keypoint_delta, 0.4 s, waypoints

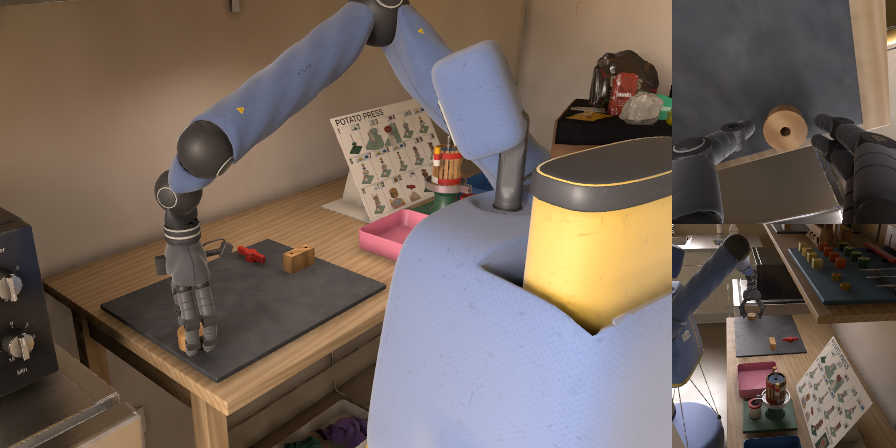R -259 604 996, 0 100 0, 46 0 -89, 77, tips 0 -51 177, 15 49 178, -15 49 178. Base. Camera 645, 0 37 93, 100 0 0

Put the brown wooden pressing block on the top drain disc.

R500502500503500495498500504t500505500i500495500m500495500 B500500500
